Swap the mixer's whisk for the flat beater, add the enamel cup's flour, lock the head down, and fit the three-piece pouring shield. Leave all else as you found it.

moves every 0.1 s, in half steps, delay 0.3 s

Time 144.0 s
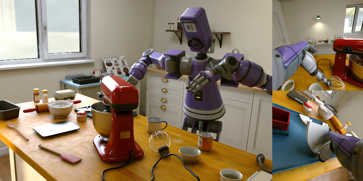C514 R468644709499600500402499481007t515534623i523555624m507556621r490543555e527557770 L562570548438578500543534584096t515512623i521395625m504394626r488393622e672570577

R490498497t500501500i500501500
R490498497500496500500t500498500i500503500m500503500r500500499
R493498498500496500500t500490500i501514501m500513502r500498503
R493498498500496500500t501495500i500510501m499510502r500498505
R492500499498494501500t501492501i500512501m499512503r500497506
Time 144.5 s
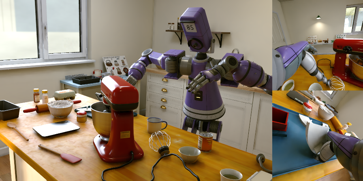C514 R466644709499600500402499479011t515532623i523557624m507558621r490543556e525557769 L562570548438578500543534584096t515512623i521395625m504394626r488393622e672570577

R490500497498494501500t500497501i500504501m500505502r500499506
R492500499501494502500t500492500i500509500m500510501r500500505
R492500496501492502500t500496500i500504500m500503501r500500504
R492500499500492500500t500491500i500509500m500507501
R492500499500492500500t501495500i500505500m500502500
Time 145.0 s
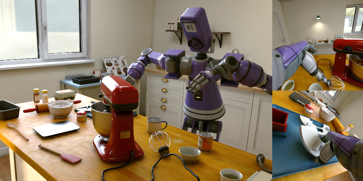C514 R464644708499600499403499475036t515521624i524572625m506572625r490540563e524556768 L562570548438578500543534584096t515512623i521395625m504394626r488393622e672570577

R492498499498492501500t501491500i500510500m500509500
R492498496498490501500t501495500i500502500m500505500
R492500499500490500500t500494500i500505500m500510499
R492500499500488500500t500498500i500501500m500505499
R490500497500488503500t500495500i500507500m500507500
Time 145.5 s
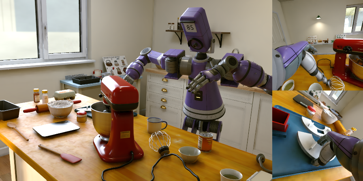C514 R461644708498600499405498467058t515510624i524584625m506582626r490540566e522555767 L562570548438578500543534584096t515512623i521395625m504394626r488393622e672570577

R492500499500486503500m500503500
R494500505500484503500
R494498512498480504500
R493498515496480505500t499500500
R495498514496480505500
